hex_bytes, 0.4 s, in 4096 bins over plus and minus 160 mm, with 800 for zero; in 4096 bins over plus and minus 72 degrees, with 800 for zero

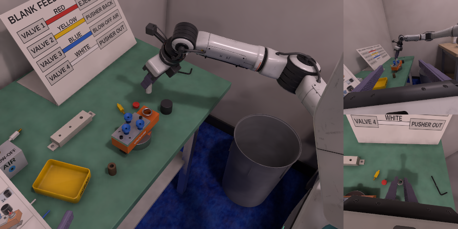R -27 687 752, -35 88 31, 65 0 76, 20. L -79 558 219, 24 7 97, 97 3 -24, 128. Camera 1602, 5 74 67, 100 -7 0

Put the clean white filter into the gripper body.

73A6175568098047F4DFA800800800800800800000
